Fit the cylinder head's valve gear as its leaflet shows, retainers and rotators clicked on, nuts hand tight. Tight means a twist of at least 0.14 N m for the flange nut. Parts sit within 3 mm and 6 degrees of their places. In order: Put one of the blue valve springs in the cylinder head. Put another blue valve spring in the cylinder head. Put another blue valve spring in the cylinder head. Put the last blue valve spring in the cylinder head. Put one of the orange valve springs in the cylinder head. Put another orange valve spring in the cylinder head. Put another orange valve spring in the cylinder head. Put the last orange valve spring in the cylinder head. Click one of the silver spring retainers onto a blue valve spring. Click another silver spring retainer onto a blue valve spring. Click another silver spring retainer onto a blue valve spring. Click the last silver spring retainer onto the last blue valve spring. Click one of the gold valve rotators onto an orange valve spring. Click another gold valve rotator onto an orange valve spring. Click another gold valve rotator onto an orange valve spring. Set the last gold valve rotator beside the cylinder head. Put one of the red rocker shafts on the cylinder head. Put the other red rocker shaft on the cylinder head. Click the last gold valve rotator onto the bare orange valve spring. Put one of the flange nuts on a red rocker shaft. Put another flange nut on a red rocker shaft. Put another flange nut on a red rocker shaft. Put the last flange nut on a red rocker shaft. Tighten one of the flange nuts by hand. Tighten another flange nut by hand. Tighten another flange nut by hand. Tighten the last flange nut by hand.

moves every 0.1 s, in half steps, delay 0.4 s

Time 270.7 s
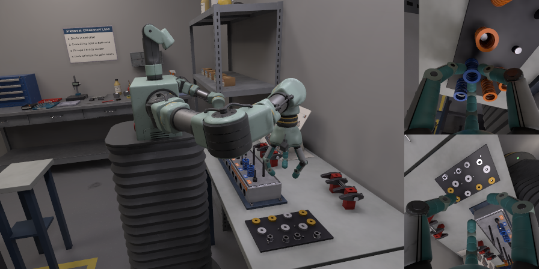C520 R555596428500600499436501577059t500462646i532519646m468519646e507544377 L518640633500600501585501448023t500520645i517491646m483491646e455557654

L510442382500514500500t500484492i478511487m522513487
L513452372501514502500t500483492m523513486
L513454369500512500500i478511487
L513456369498512501500
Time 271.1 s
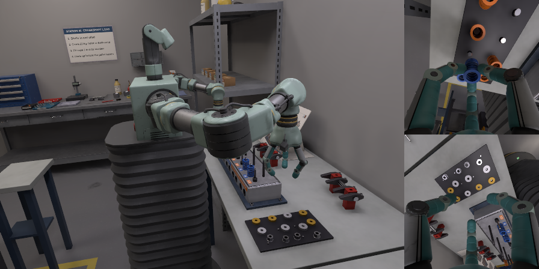C520 R555596428500600499436501577059t500462646i532519646m468519646e507544377 L519623628500600501582500443023t500520645i517491646m483491646e455552654

L513458369498512501500
L513462366498512501500
L514470368500512500500
L516478369500512500500t500484492m522513487
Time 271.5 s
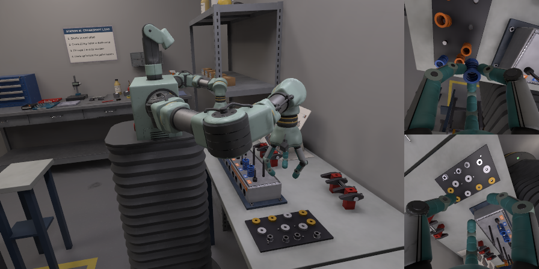C520 R555596428500600499436501577059t500462646i532519646m468519646e507544377 L522615605500600501577501437022t500520645i516491646m483491646e471550651

L520486371500512500500
L523494369497512500500
L526500369497512500500i479510488m521513487
L526502376497512500500
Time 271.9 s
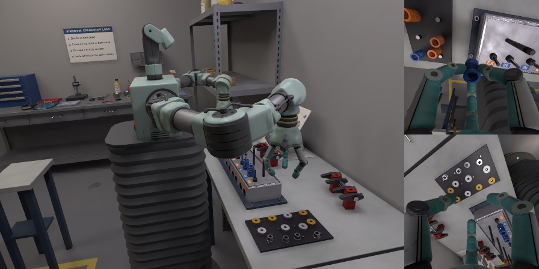C520 R555596428500600499436501577059t500462646i532519646m468519646e506544377 L525609581500600501572501431022t500520645i516491646m483491646e493548641

L523500397500510500500
L518500425499508498500
L508500460t500489495i485506492m515510491
L501498486499502498500i485506493m515509492
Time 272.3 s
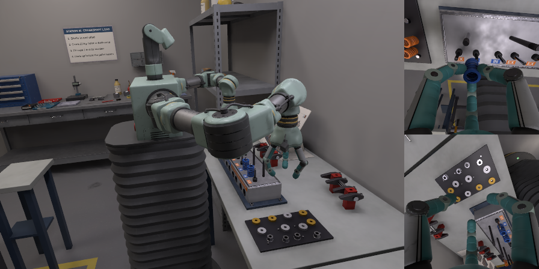C520 R555596428500600499436501577059t500462646i532519646m468519646e506544377 L529608558500600501567501426022t500520645i516491646m483491646e513549623

hold
Lm516510491
hold
hold
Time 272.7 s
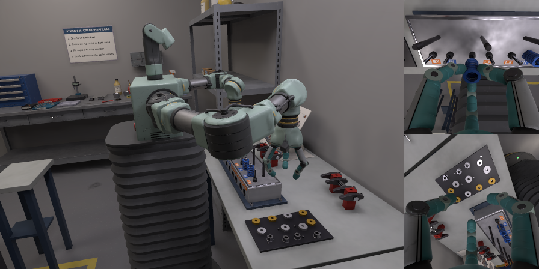C520 R555596427500600499436500577059t500462646i532519646m468519646e506544377 L533609544500600501563501423023t500520645i516490646m483491646e520549614

hold
L497498503
hold
hold
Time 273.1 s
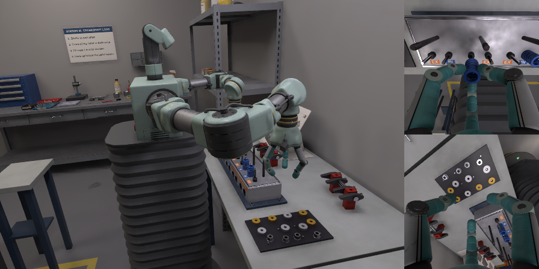C520 R555596428500600499436501577059t500462646i532519646m468519646e506544377 L533609545500600501563501423023t500520645i516490646m483491646e520549614

L495518504
L493538504
L494562502
L497570503
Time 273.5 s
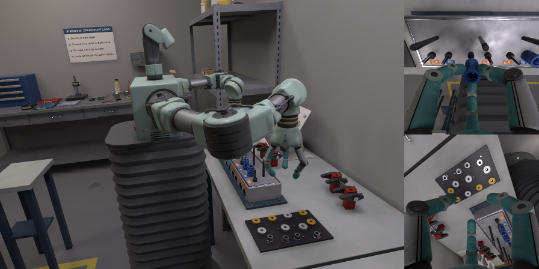C520 R555596428500600499436500577059t500462646i532519646m468519646e506544377 L533609545500600501563501423023t500520645i516490646m483491646e520549614

L497564503
L497546503t500492497i489506495m513507494
L497524503t500497499i496502498m504502498
L497510503t500501500i501500500m499500500
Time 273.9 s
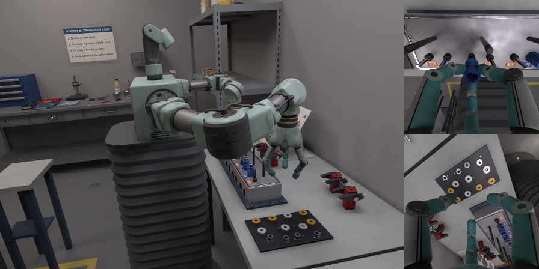C520 R555596428500600499436500577059t500462646i532519646m468519646e506544377 L532616545500600501563501423023t500520645i516490646m483491646e520555614

Lt500502500i502499500m498499500
Lt500503500i502498500m497499500
Lt500504500i503498500m497498500
L498498501t500506500i505497500m495497500
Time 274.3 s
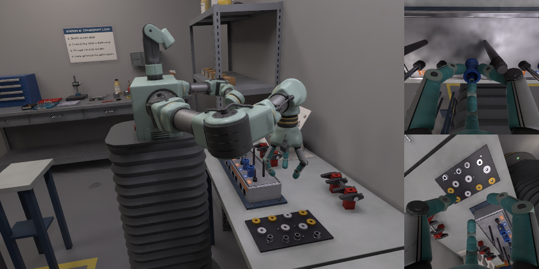C520 R555596428500600499436500577059t500462646i532519646m468519646e506544377 L532624545500600501563501423024t500521646i517490646m482490646e519560614

Lt500504500i505497500
L497494500
L496476501t500501501
L495452504
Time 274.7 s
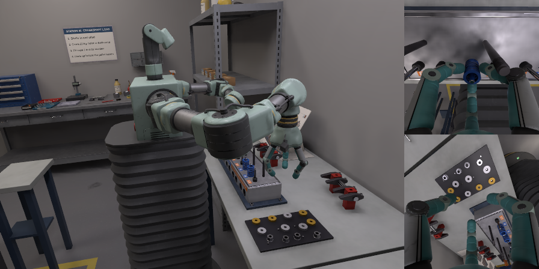C520 R555596428500600499436500577059t500462646i532519646m468519646e506544377 L532625545500600501563501423032t500525646i520488646m479489646e519560614

L491428521m500499500
L485418544500498500500
L478436579500496500500i501500501
L471464608500494500500
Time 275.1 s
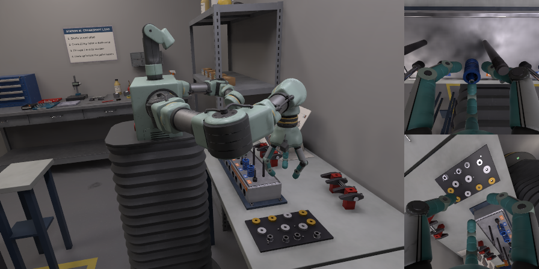C520 R555596428500600499436500577059t500462646i532519646m468519646e506544377 L532623545500600501563501423040t500528646i524486646m475487646e519558614

L469488628500492500500
L471500634498492501500
L469508634500492500500
L463514630501494502500
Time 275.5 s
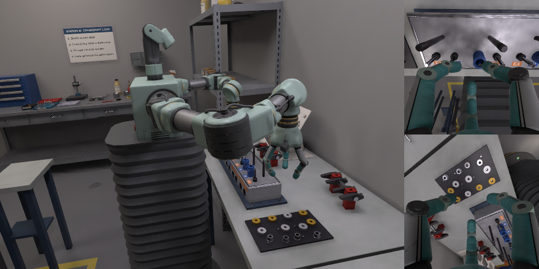C520 R555596427500600499436500577059t500462646i532519646m468519646e506544377 L530611554500600501564500424041t500529647i525486647m476486646e511549625

L458524624501494502500
L457530620501492502500
L456538618500492500500
L453538618502492499500
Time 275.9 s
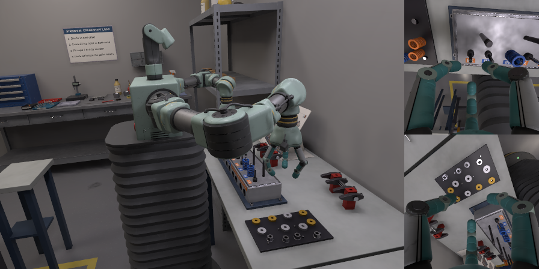C520 R555596428500600499436500577059t500462646i532519646m468519646e506544377 L524611578500600500568500427041t500529647i525486647m476486646e490549643

L450544618502494499500
L449548613502494499500
L452552608500494500500
L456552600500492500500
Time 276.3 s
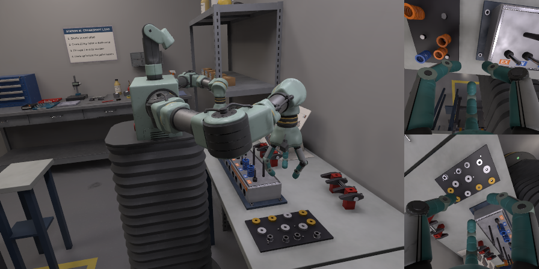C520 R555596428500600499436500577059t500462646i532519646m468519646e506544377 L517617599500600500571500430041t500529647i525486647m476486646e466551652

L463544583
L472534563502496499500
L483518535
hold
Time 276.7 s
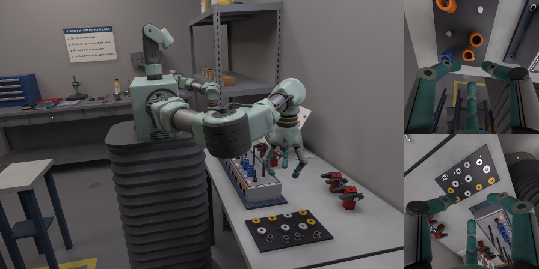C520 R555596428500600499436501577059t500462646i532519646m468519646e507544377 L508626620500600500574500433041t500529647i525486647m476486646e447553655

hold
hold
hold
hold
